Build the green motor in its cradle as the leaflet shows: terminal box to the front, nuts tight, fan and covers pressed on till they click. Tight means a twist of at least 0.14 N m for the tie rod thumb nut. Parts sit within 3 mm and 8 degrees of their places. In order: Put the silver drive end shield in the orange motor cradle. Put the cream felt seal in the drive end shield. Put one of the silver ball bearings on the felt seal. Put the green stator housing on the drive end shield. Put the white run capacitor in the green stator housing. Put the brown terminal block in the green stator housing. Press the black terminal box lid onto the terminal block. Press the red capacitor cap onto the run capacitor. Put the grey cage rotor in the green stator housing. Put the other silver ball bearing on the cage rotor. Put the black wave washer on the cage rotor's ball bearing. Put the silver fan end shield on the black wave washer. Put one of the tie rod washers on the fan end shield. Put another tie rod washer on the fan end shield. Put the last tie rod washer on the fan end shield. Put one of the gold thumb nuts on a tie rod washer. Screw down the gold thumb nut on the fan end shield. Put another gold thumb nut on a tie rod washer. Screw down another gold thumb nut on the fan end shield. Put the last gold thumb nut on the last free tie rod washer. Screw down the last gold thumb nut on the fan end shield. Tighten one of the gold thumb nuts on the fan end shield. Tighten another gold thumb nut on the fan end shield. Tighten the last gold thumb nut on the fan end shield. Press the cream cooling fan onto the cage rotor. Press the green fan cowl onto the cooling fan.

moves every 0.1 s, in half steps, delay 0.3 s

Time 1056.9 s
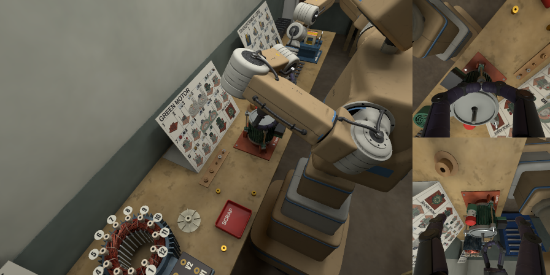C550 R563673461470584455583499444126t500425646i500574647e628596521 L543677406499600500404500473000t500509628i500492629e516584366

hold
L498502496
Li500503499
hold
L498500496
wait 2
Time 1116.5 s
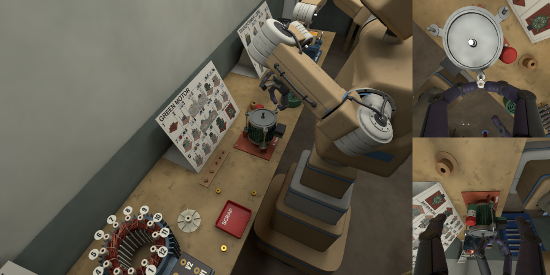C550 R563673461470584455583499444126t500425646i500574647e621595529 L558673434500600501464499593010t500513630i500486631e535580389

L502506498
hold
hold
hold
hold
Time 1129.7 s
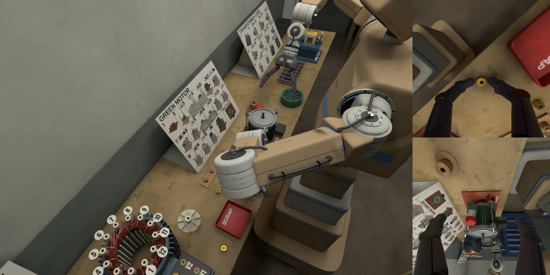C550 R563673461470584455583500444126t500425646i500574647e621595529 L528714358500600501407500464024t500521646i500480647e509613318

hold
Lt500494500i500506500
Lt500494500i500506500
Lt500498499i500502499
Lt500495498i500506498
Lt500492496i500511495
hold
Li500511496
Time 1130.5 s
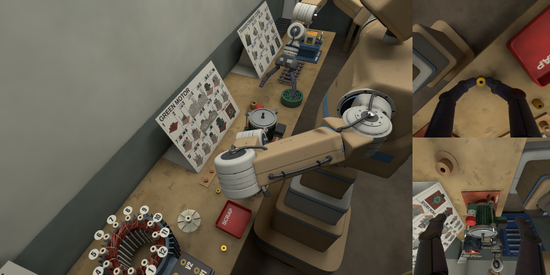C550 R563673461470584455583500444126t500425646i500574647e621595529 L528713358499600501407500464014t500515647i500485647e509613318

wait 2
L502488498
L502474498e502490492
L502458500e502482490
L504450500
L502446504
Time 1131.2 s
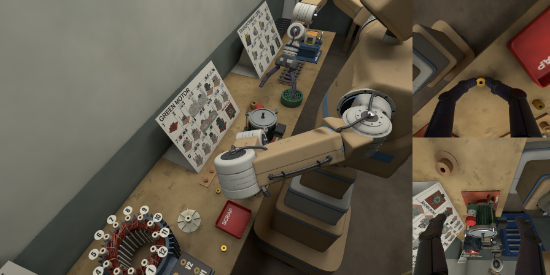C550 R563673461470584455583499444126t500425646i500574647e621595529 L528713358500600501407500464012t500514646i500486647e509612318

L500448512498496500500
L498452520498488500500
L496454526500482500500
L496454530500482500500
L496454532500482500500
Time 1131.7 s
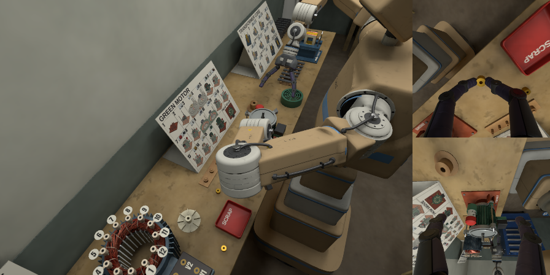C550 R563673461470584455583500444126t500425646i500574647e622595529 L527700360499600501407500462012t500514646i500486647e509604318

L496454532500480500500
L496454532500480500500
L496456532500480500500
L494456534500482498500e502462528
L494454534500482498500e506454528
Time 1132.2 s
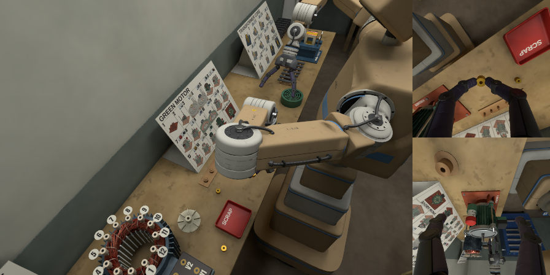C550 R563673461470584455583500444126t500425646i500574647e622595529 L526689368499600501415500447012t500514646i500486647e509595324

L494454532500480500500
L496456530500480500500
L494456532500482500500
L496458532500482500500e510462526
L500460534500480500500e514456530
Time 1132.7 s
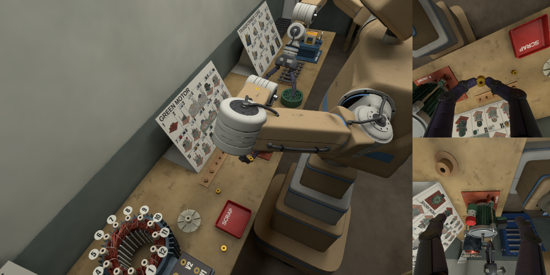C550 R563673461470584455583499444126t500425646i500574647e621595529 L524678376499600500426500433012t500514646i500486647e510585331

L505466536500478500500e514466534
L511472540500476500500e509480536
L517478544502474500500e507486542
L521484544502472500500
L525490544500472500500
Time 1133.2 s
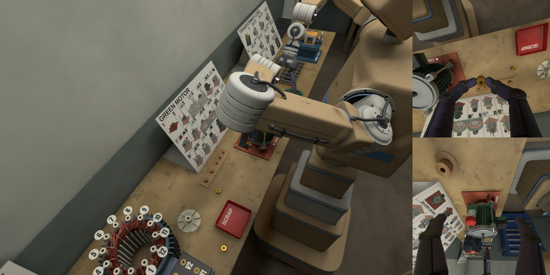C550 R563673461470584455583499444126t500425646i500574647e621595529 L524669384499600500437500422012t500514646i500486647e513577336

L527490546500472500500
L527490546500472500500
L527488546502472500500
L527490546502470500500
L527490544502470500500
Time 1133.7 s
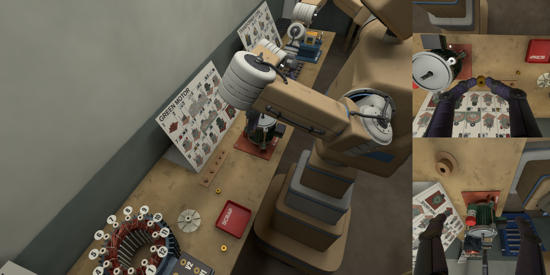C550 R563673461470584455583499444126t500425646i500574647e621595529 L530665398499600500461499408012t500514646i500486647e515574351

L527492544500472500500
L527492542500472500500
L531492542502474500500
L535494540502476500500e521498542
L537498537502478500500e523498542
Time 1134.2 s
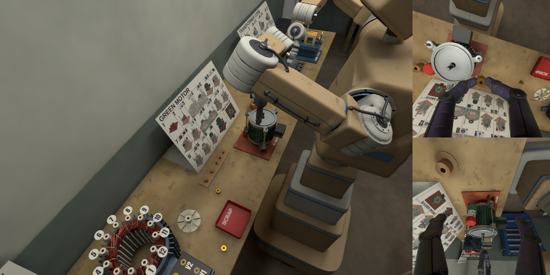C550 R563673461470584455583500444126t500425646i500574647e621595529 L535663409499600500484499401012t500514646i500486647e518574361

L537498535502480500500
L536498533502480500500
L538498533500480500500
L538500533500480500500
L539500535502480500500
